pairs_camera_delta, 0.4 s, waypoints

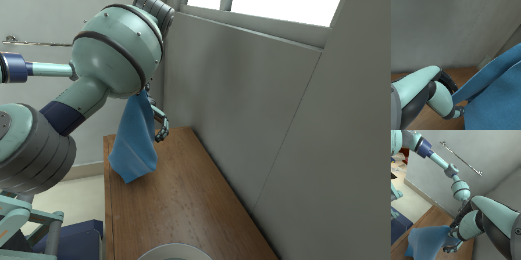R -163 -117 557, -11 84 54, -45 -53 73, 0, tips 19 38 126, 21 55 127, 3 50 127, -12 42 119. L -157 19 711, -19 84 -50, -98 -19 6, 27, tips 15 -26 124, 21 -68 125, 4 -67 125, -12 -68 122. Camera 548, 11 -84 -53

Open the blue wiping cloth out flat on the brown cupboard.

R: position x=+0 y=+0 z=+0 rotation rx=+0.1 ry=+0.2 rz=+0.5 thumb thumb_x=+2 thumb_y=+43 thumb_z=-24 index index_x=-3 index_y=-27 index_z=-14 middle middle_x=+3 middle_y=-15 middle_z=-9 ring ring_x=+0 ring_y=+0 ring_z=+0 | L: position x=+0 y=+0 z=+0 grip=-13 thumb thumb_x=+0 thumb_y=-6 thumb_z=+0 index index_x=+0 index_y=+6 index_z=+0 middle middle_x=+0 middle_y=+8 middle_z=+0 ring ring_x=+0 ring_y=+8 ring_z=+0
